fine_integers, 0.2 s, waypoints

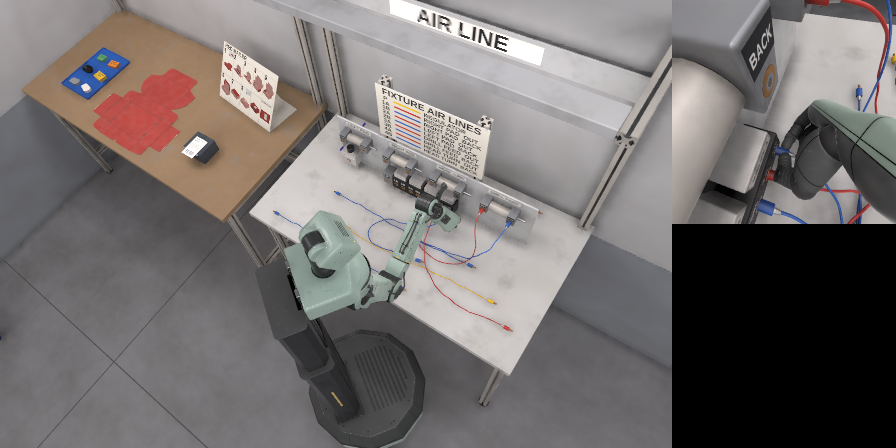R 579 361 46, 17 60 -78, 48 -74 -47, 0, tips 21 42 128, 25 67 131, 8 55 76, -13 52 67. Base. Camera 40 -617 1925, 4 51 -86, 93 -33 -15
57895,36063,4618,-24578,-5633,-4161,0,2086,4245,12795,2462,6724,13078,828,5457,7599,-1345,5219,6681,0,0,0

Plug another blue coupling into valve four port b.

59029,36854,4631,-24555,-5581,-4227,8,2645,6496,11453,2948,4422,11497,830,5410,7548,-1343,5222,6673,45,0,5
